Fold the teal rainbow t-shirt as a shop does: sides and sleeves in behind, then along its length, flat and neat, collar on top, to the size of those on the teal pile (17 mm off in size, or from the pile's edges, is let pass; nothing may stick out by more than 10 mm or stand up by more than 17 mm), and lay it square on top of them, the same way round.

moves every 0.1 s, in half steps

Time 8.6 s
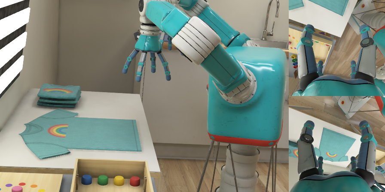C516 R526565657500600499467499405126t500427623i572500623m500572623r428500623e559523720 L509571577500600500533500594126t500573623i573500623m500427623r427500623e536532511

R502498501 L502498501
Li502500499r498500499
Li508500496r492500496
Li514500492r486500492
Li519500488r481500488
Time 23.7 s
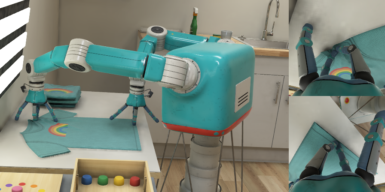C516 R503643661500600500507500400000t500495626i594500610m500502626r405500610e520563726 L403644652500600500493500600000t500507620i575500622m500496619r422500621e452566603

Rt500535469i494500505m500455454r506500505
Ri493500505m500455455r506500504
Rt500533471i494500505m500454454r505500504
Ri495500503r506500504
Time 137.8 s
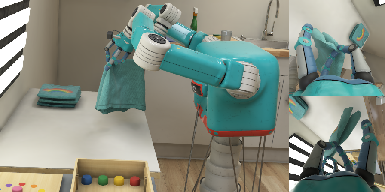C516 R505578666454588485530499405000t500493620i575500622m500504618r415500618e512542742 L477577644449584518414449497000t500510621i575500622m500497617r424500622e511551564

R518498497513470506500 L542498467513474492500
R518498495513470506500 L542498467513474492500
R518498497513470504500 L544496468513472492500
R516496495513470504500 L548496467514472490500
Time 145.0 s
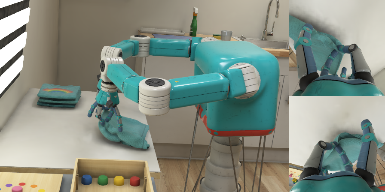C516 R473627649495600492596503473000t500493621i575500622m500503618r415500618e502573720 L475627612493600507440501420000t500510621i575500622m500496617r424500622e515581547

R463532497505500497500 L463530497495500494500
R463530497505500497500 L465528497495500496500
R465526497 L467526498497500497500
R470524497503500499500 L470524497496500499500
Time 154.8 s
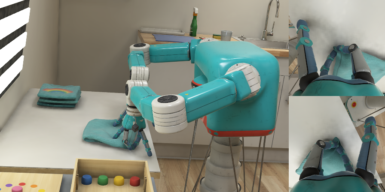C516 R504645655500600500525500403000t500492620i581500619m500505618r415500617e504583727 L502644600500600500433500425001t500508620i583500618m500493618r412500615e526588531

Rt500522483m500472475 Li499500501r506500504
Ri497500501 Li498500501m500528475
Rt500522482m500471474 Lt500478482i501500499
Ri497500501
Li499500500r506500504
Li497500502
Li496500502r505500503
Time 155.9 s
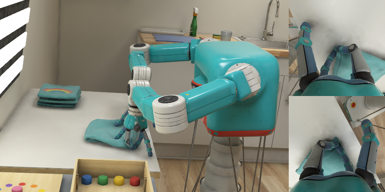C516 R506645655500600500525500403000t500493620i576500621m500505619r415500618e504584727 L504644600499600500433500425001t500508620i578500621m500493618r413500616e527588531

R525496501 L525496500
R527496500 L525496500
R523496499 L525496500i499500500
R521496498 L521496498
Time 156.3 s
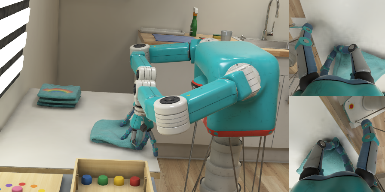C516 R511644655500600500525500403000t500493620i576500621m500505619r415500618e504584726 L509644600500600500433500425001t500508620i575500622m500493618r415500617e528588529

R516492501 L515492498
R506480500500498500500 L506482502500502500500
R497468501500496500500 L497470503500504500500
R493462502500494500500 L493462502500504500500
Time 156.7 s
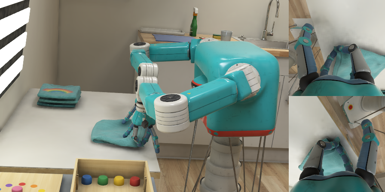C516 R512640655500600500527500404000t500493620i576500621m500505619r417500619e503582726 L510639600500600500432500427001t500508620i575500622m500493618r417500619e528586529

R491456503500492500500 L491458501500506500500
R486454504499490502500 L487454502500508500500
R484454503501490503500 L484454503499508502500
R482454505501488504500 L480454502499508504500
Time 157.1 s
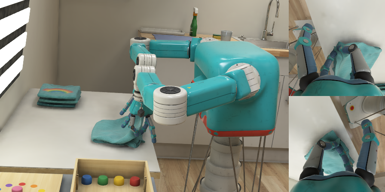C516 R509630656499600500534501406000t500493620i576500621m500505619r417500619e503576727 L506630600499600500428499431001t500508620i575500622m500493618r417500619e526581530

R480456504500488506500 L479456502498508506500
R475458505500488506500 L476460503498510506500
R474462504500486506500 L474462502500510506500
R474468502500488506500 L472466502500508506500
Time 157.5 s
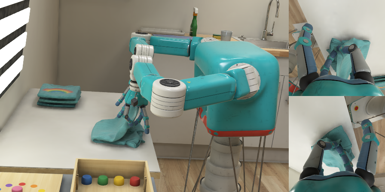C516 R503622657494600500544502410000t500493620i576500622m500505619r417500619e503570729 L500621601494600500423495436001t500508620i575500622m500493618r417500619e524576531

R476472503501490504500 L475472500498508506500
R478478504501492504500 L479478502499508504500
R482482503501494504500 L483482501
R491490501499496502500 L492490500499502502500
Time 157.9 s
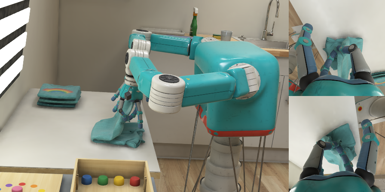C516 R498618657491600500548504413000t500493620i576500622m500505619r417500619e503567729 L496618601492600500421493439001t500508620i575500622m500494618r417500619e523574533

hold
hold
hold
hold
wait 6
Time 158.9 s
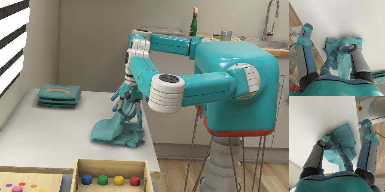C516 R498618657491600499549504413000t500493620i576500622m500505619r417500619e503567730 L496618601491600499421493440001t500508620i575500622m500494618r417500619e523574533

B506500500
B519500500
B534500500
B545500500
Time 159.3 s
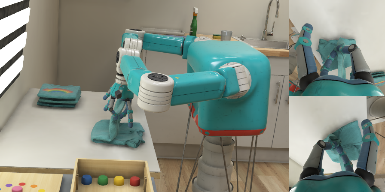C516 R487618657491600499549504413000t500493620i576500622m500505619r417500619e495567729 L485617601491600499421493439001t500508620i575500622m500494618r417500619e515574533

B551500501
B554500501
B551500501
B542500501
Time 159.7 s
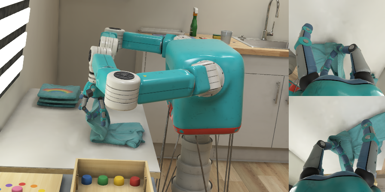C516 R465618656491600499549504413000t500493620i576500622m500505619r417500619e473567729 L462618600492600499421493439001t500508620i575500622m500494618r417500619e492574532

B529500501
B514500501
hold
hold
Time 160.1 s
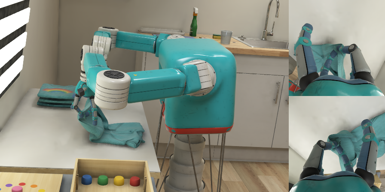C516 R460618656491600499549504413000t500493620i576500621m500505619r417500619e465567728 L458617599491600499421493439001t500508620i575500622m500494618r417500619e485574531

hold
hold
hold
B500500500
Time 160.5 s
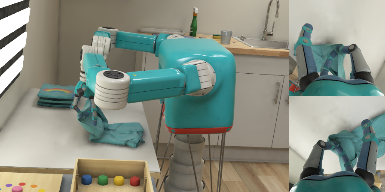C516 R460618656491600499549504413000t500493620i576500622m500505619r417500619e465567728 L457618599491600499421493439001t500508620i575500622m500494618r417500619e485574531

hold
hold
hold
hold
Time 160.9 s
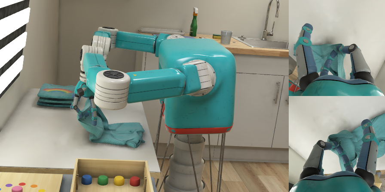C516 R460618656491600499549504413000t500493620i576500622m500505619r417500619e465567728 L457618599491600499421493439001t500508620i575500622m500494618r417500619e485574531

R491500501501496503500 L491500501499502502500
R482502505501490503500 L482502503499506504500
R477502505501488503500 L475504505499508504500
R473504506501486504500 L472504504499508504500
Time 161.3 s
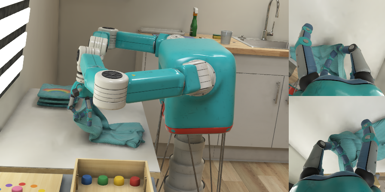C516 R455619656489599499555505416000t500493620i576500622m500505619r417500619e465568729 L453619600489599499418491443001t500508620i575500622m500494618r417500619e484574533

R468506507503484505500 L469506505498508506500
R466508508502484507500 L467508506498510506500
R464510508502482507500 L465510506498512506500
R462512507502480507500 L461512505498512508500
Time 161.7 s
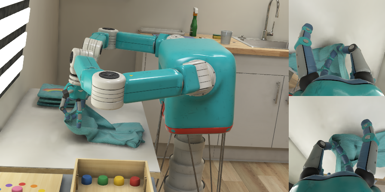C516 R448621658486599499564509423000t500493620i576500622m500505619r417500619e465569730 L446621601486599499415487449001t500508620i575500622m500494618r417500619e482575536

R460514506502480507500 L460516506498512508500
R460516508504480508500 L460516506498512508500
R460518508504478508500 L460518506498512508500
R460518506502478507500 L459518504498512508500
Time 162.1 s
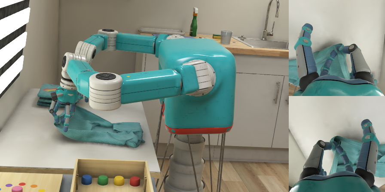C516 R438626660480598499576515436000t500493620i576500622m500505619r417500619e465570731 L435626603480598498411481458001t500508620i575500622m500494618r417500619e480577539

R462518507504480508500 L461520505498512508500
R462520507504480508500 L461520505496512507500
R463522505504482508500 L463522505496512507500
R464524508504484508500 L465522506498510508500
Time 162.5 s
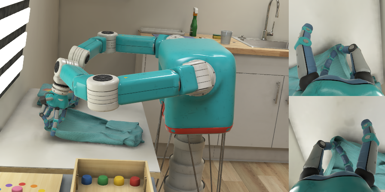C516 R429631661475597498583521448000t500493620i576500622m500505618r417500619e465573730 L426631604475597498409476467000t500508620i575500622m500494618r417500619e478580543

R467524506504484508500 L469524505498510506500
R472522504505484506500 L472522504498508506500
R474520504505486506500 L474520504498508506500
R476520503503488505500 L476520503498508506500
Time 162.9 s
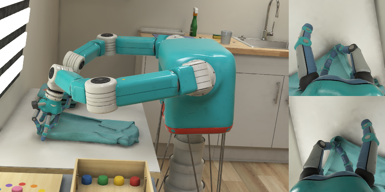C516 R423636662472596499587525458000t500493620i576500622m500505618r417500619e465576729 L420636605472596498408472472000t500508620i575500622m500494618r417500619e477582546

R480518504503488505500 L480518502496506505500
R484514503503490505500 L485514502497504503500m500527476
R491506501 L491506501499504502500
hold
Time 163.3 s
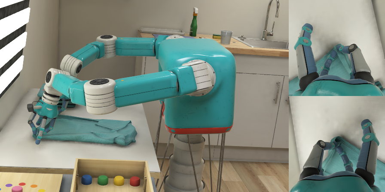C516 R419640663469595498589528464000t500493620i576500622m500505618r417500619e465577729 L416639605469595498408470476000t500508620i575500622m500494618r417500619e476584548

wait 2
R502498501
hold
R496498501501494503500 L496498499499500504500
R487498500503490505500 L490498499498502506500
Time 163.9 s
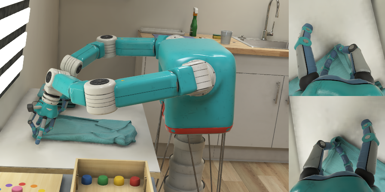C516 R418640662469595498589529466000t500493620i576500622m500505618r417500619e465577729 L416639605468595498408468476000t500508620i575500622m500494618r417500619e476584548

R481500500504488508500 L484500499498504508500
R479500500506484508500 L480500498497506510500
R475500499508482509500 L478502497496506511500
R475500499507482511500 L478502497496506511500
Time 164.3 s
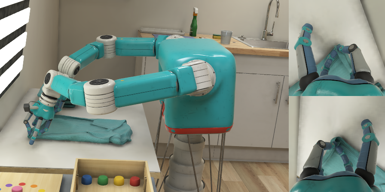C516 R414641662464593498591534476000t500493620i576500622m500505618r417500619e465577727 L412640605463593497409463480000t500508620i575500622m500495618r417500619e476585549

R475502500505484510500 L480502498498506512500
R477500501505484510500 L480500498499504510500
R481500500506486508500 L482500497497504510500t500477482
R485500500505490506500 L485498500498504508500
